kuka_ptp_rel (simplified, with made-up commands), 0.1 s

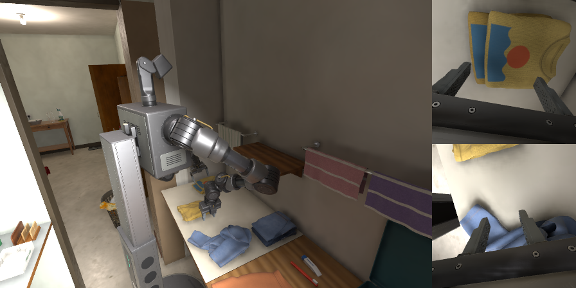R joints 51 33 -116 124 -37 -52 77, 240 -123 116, 7 30 -95, 97 -23 0, 50. L joints 10 -8 9 91 43 -85 22, 495 293 97, 24 -6 -97, 93 -26 25, 107. Torso joints 931. Base. Camera -330 -919 874, 60 73 -33, 76 -64 -5

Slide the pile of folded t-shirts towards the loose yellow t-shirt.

L: PTP_REL {A1 -0.38, A2 0.01, A3 -0.62, A4 -0.21, A5 0.44, A6 1.36, A7 0.51}
